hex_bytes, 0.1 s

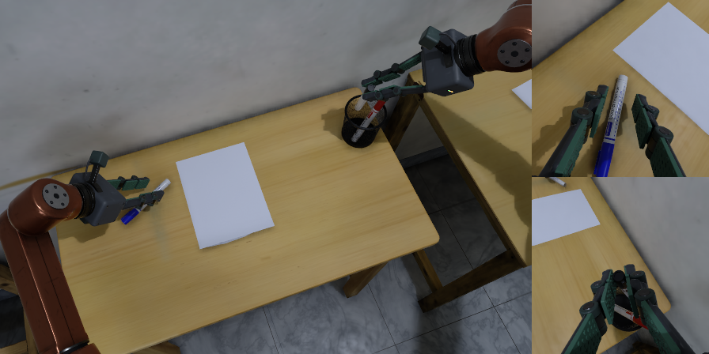R 208 708 529, -65 73 21, -4 -31 95, 15. L -267 888 392, 41 79 46, 75 0 -66, 36. Camera 935, -1 90 43, 100 1 0

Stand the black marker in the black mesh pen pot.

7797BD89D800800800FF57E6806831800800800BCE
